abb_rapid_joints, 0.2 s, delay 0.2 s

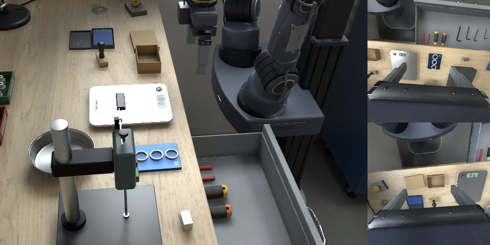R joints -56 30 -13 58 -8 107 43, 376 33 393, 0 0 -100, 0 100 0, 110. L joints 8 7 -5 52 -21 115 -23, 363 434 423, 0 0 -100, 0 100 0, 110. Torso joints 400. Camera 555 1251 947, -16 -74 -65, -99 16 6
T_ROB_R: MoveAbsJ [-55.8,30.0,-12.7,57.8,-8.2,106.8,42.7], vmax, fine, tool0;
T_ROB_R: g_MoveTo 110.0;
T_ROB_L: MoveAbsJ [8.5,6.9,-4.7,52.3,-20.9,114.6,-23.0], vmax, fine, tool0;
T_ROB_L: g_MoveTo 110.0;
Set_torso [399.8];

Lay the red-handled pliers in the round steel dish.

T_ROB_R: MoveAbsJ [-55.8,30.0,-12.7,57.7,-8.2,107.0,42.7], vmax, fine, tool0;
T_ROB_L: MoveAbsJ [9.0,4.4,-5.0,57.4,-19.9,110.7,-22.5], vmax, fine, tool0;
T_ROB_L: g_MoveTo 91.0;
